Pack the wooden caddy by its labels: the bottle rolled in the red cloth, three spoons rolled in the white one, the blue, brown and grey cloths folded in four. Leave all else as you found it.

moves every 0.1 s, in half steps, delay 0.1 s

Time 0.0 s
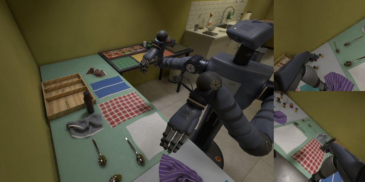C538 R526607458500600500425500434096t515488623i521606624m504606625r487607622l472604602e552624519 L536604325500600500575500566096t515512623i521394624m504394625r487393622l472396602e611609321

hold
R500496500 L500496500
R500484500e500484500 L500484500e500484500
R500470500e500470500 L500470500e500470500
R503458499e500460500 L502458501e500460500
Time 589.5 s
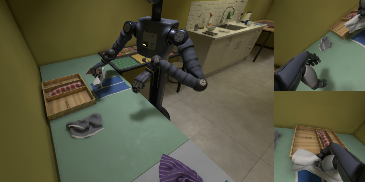C538 R421642482495595468400495502000t515539625i523553626m504550626r487548621l472590609e441630571 L505635438489599492580514559060t515491624i521416625m504416625r487415622l472413609e602617428

R438498519502522505500e487488504
R436498519502520505500e487490502
R437500517502520505500e489492499
R438498519503522508500e488494496
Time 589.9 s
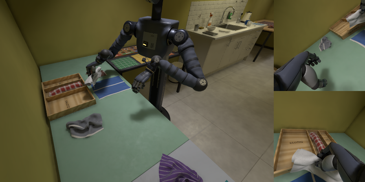C538 R404642487486594471402491520000t515539625i523553626m504550626r487548621l472590609e438628572 L505635438489599492580514559060t515491624i521416625m504416625r487415622l472413609e602617428

R438498519503522508500e489494494
R437500517502520505500e490492493
R437498517502520505500e490492493
R436500519502520505500e489492490
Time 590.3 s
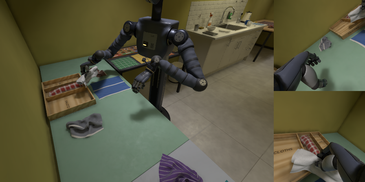C538 R392642490478594475406487533000t515539625i523553626m504550626r487548621l472590609e436626570 L505635438488599492580514559060t515491624i521416625m504416625r487415622l472413609e602617428

R436500519502520505500e489494487
R437498517501522507500e488494485
R440500516503522508500
R440500516503520506500
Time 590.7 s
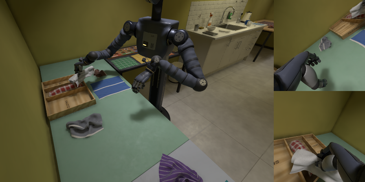C538 R377642495470593480414482547000t515539625i523553626m504550626r487548621l472590609e433624567 L505635438489599492580514559060t515491624i521416625m504416625r487415622l472413609e602617427

R437500517502520505500
R434500518503520506500
R434500518507518508500
R434502515509518509500
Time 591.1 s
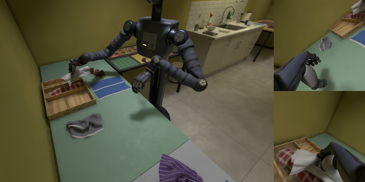C538 R362642499464592488423477559000t515539625i523553626m504550626r487548621l472590609e430622561 L505635438489599492580514559060t515491624i521416625m504416625r487415622l472413609e602617427

R434504515508518511500e483482468
R434506515508518511500e481478467
R433506517509518509500
R436508514507518508500
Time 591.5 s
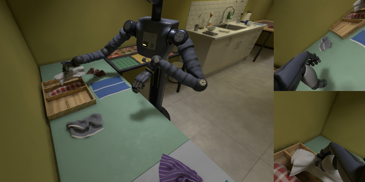C538 R345644503456590501435467568000t515539625i523553626m504550626r487548621l472590609e426618553 L505635438489599492580514559060t515491624i521416625m504416625r487415622l472413609e602617428

R441508514507518508500
R446512512509516509500
R453516512511516510500
R463524510511512510500
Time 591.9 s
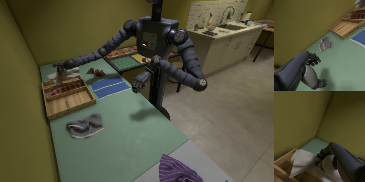C538 R334646506452587512445459573000t515539625i523553626m504550626r487548621l472590609e424613541 L505635438489599492580514559060t515491624i521416625m504416625r487415622l472413609e602617428

R471530508511508510500
R481528506510506507500
R489520503506504505500
R496510500
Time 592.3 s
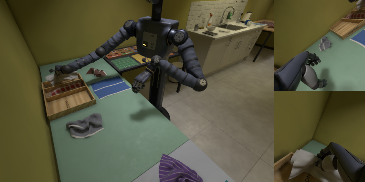C538 R327652508448582522452451573000t515539625i523553626m504550626r487548621l472590609e425609531 L505635438489599492580514559060t515491624i521416625m504416625r487415622l472413609e602617428

hold
hold
hold
hold
hold
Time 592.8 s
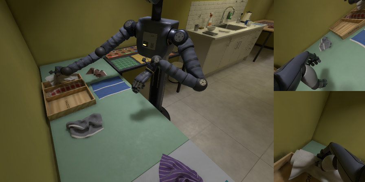C538 R327653508447582522453450573000t515539625i522553626m504550626r487548621l472590609e425609531 L505635438489599492580514559060t515491624i521416625m504416625r487415622l472413609e602617428

hold
hold
hold
hold
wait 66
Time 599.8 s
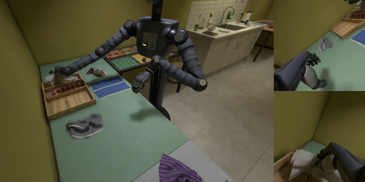C538 R327653508447582522453450573000t515539625i522553626m504550626r487548621l472590609e425609531 L505635438489599492580514559060t515491624i521416625m504416625r487415622l472413609e602617428

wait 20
R500498504502500501500
R498498508504500502500
R499498511507500504500
R498496512508500506500
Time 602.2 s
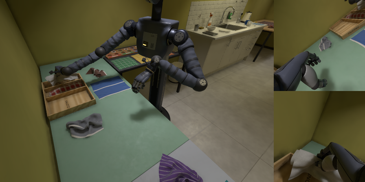C538 R327653510446580524454447571000t515539625i522553626m504550626r487548621l472590609e425609531 L505635438489599492580514559060t515491624i521416625m504416625r487415622l472413609e602617428

R498498512508500506500
R498498512507500504500
R500498509505500503500
R499498506
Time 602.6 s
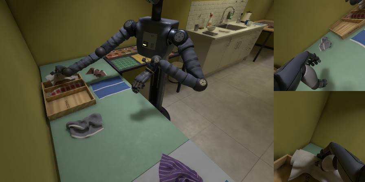C538 R326653513443577529456442568000t515539625i522553626m504550626r487548621l472590609e425610532 L505635438489599492580514559060t515491624i521416625m504416625r487415622l472413609e602617428

R501498503502500501500
hold
hold
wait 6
R502504501e499508506 L500506500e500506500
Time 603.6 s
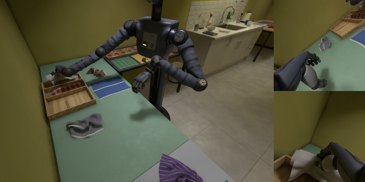C538 R326653513443577529456441568000t515539625i522553626m504550626r487548621l472590609e425610532 L505635438488599492580514559060t515491624i521416625m504416625r487415622l472413609e602617428

R502520501e499522506 L500520500e500522500
R499534502e499536502 L502534501e500536500
R498538499e499540502 L500540500e500540500
R500530500e499534502 L500532500e498534499
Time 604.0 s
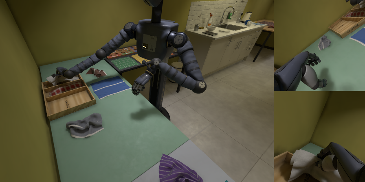C538 R326659513443577529456441568000t515539625i522553626m504550626r487548621l472590609e425616533 L505642438489599492580514559060t515491624i521416625m504416625r487415622l472413609e602624428

R500514500e499520502 L500516500e500518500
L502504501
R502498501
hold
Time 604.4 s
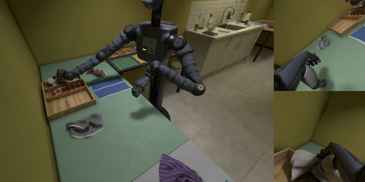C538 R326661513443577529456441568000t515539625i522553626m504550626r487548621l472590609e424619533 L505644438488599492580514559060t515491624i521416625m504416625r487415622l472413609e602626427

hold
hold
hold
R501502498498500499500
R503504495
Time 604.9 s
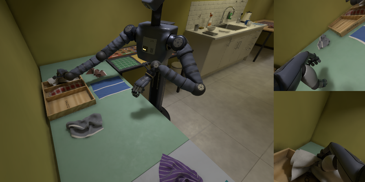C538 R326662513443577529456442568000t515539625i522553626m504550626r487548621l472590609e425619533 L505644438489599492580514559060t515491624i521416625m504416625r487415622l472413609e602626428

R505508491496500498500
R506510488493500496500
R509510487491500495500
R509510487491500495500
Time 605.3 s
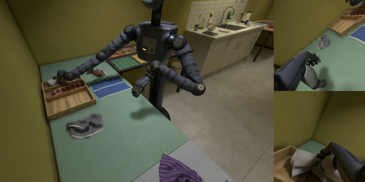C538 R327664511445580525454446571000t515539625i522553626m504550626r487548621l472590609e425619531 L505644438489599492580514559060t515491624i521416625m504416625r487415622l472413609e602626428

R508510489489500494500
R507506486488500494500
R506506488489500492500
R506506489487500491500
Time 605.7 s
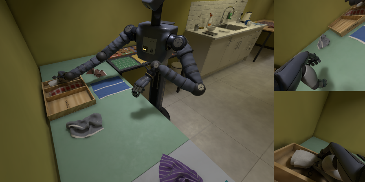C538 R329666507449584519452454575000t515539625i522553626m504550626r487548621l472590609e425619532 L505644438489599492580514559060t515491624i521416625m504416625r487415622l472413609e602626428

R505506491486500493500
R505506494486500493500
R505508494487500491500
R504506493489500492500
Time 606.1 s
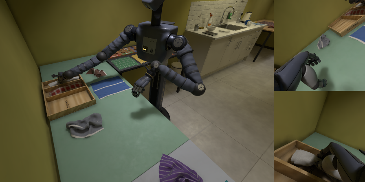C538 R331668505456589508449467579000t515539625i522553626m504550626r487548621l472590609e425620533 L505644438489599492580514559060t515491624i521416625m504416625r487415622l472413609e602626428

R503504495489500492500
R502502496489500494500
R501502498491500495500
hold
